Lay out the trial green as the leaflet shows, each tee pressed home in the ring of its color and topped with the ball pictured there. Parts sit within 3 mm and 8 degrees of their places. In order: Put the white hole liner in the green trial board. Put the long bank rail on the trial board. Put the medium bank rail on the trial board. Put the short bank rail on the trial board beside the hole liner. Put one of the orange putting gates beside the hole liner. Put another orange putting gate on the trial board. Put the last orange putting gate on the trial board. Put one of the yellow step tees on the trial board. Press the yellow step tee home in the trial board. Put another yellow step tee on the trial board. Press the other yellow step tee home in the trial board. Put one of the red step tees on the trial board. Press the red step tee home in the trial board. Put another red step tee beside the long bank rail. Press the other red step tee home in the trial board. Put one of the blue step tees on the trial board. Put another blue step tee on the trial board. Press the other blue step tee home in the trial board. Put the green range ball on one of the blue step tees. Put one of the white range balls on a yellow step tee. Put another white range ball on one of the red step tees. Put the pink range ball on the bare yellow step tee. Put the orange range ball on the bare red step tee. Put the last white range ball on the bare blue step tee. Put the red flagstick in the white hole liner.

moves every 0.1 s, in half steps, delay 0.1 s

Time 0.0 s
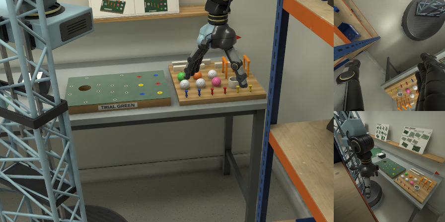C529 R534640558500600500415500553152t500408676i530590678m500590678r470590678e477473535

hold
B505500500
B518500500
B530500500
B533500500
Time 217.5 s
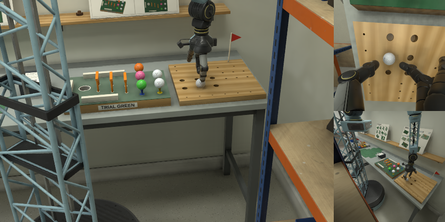C529 R530687666500600500488500599054t500461676i530624657m500538678r470624657e509505648

hold
hold
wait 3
R500508500
R500520500
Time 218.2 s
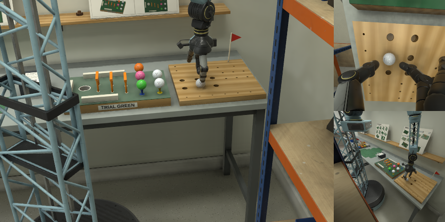C529 R530687666500600500488500599054t500461676i530624657m500538678r470624657e509506649

R500534500
R498542498t500501500m500498500
R498536498t500505500m500495500
R500524500t500508500m500491500
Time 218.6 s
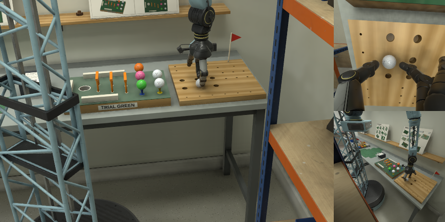C529 R530695666500600500488500599053t500461676i530624657m500537678r470624657e510513649

R502510502t500510500m500495500
R500504500t500504500m500495500
Rt500499500m500498500
Rt500502499i500498502m500493498r500498502
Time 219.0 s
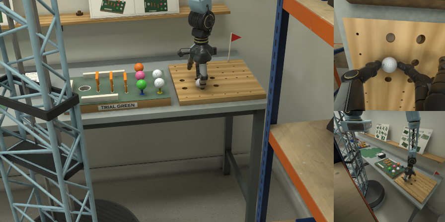C529 R530697666500600500488500599040t500468676i530624657m500531678r470624657e510515649

Rt500506498i500494505m500488496r500495505
Rt500509498i500493506m500487496r500493506
Ri500492506r500492506
Ri500492506m500488497r500492506
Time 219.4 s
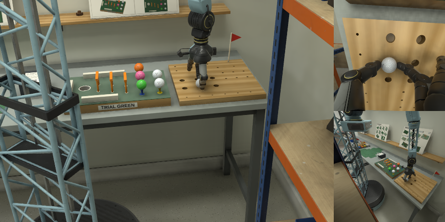C529 R530697666500600500488500599038t500468675i530619662m500529677r470619662e510515650

Ri500492506r500492506
Ri500492505r500492505
R500498500i500492505r500492505
R500488500i500492505r500492505
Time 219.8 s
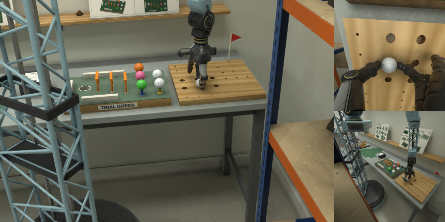C529 R530697666500600500488500599038t500468675i530609669m500529677r470609669e510515650

R498478502i500492505r500492505
R482464511i500492504r500492504
R459456521i500493503
R435458532
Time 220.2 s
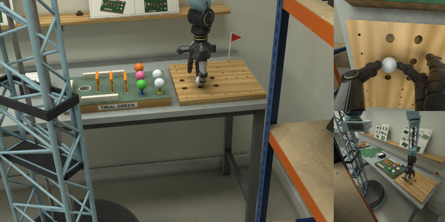C529 R529693666500600500488500599038t500468675i530601674m500529677r470600674e509511650

R417464540i500497502r500496501
R409468545
R407472549
R407474549
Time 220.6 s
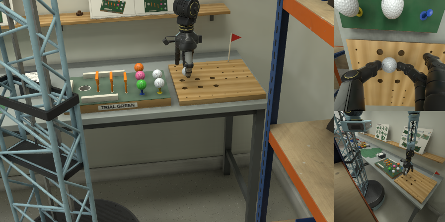C529 R511684675501600500488500599038t500468675i530596676m500529677r470594676e496500665

R405478547
R405484547
R407492547
R421504540
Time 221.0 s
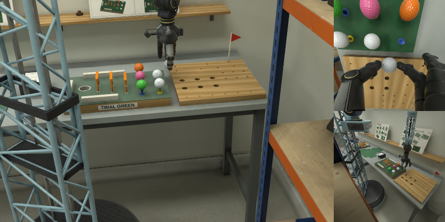C529 R493680684501600500488500599038t500468675i530595677m500529677r470594676e485496674

R441516530
R468524515
R490524504
R500514500
